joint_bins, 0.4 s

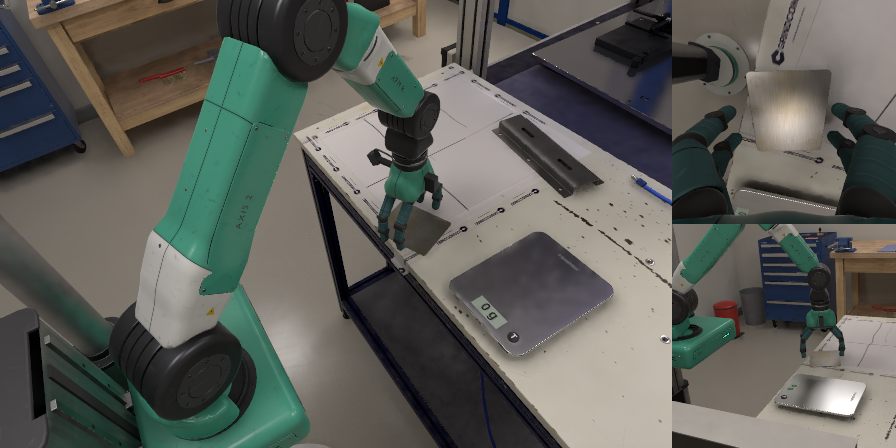R joints -19 37 107 0 35 -2, 504 153 30, 0 0 -100, 93 36 0, 107, tips 18 -61 146, 18 61 147, -18 62 147, -18 -61 147. Torso joints 830. Camera 162 -345 694, 24 64 -73, 87 -48 -13

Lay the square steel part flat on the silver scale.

128 133 129 128 122 128 216 128 128 128 128 128 128 128 128 128 128 128 128 128
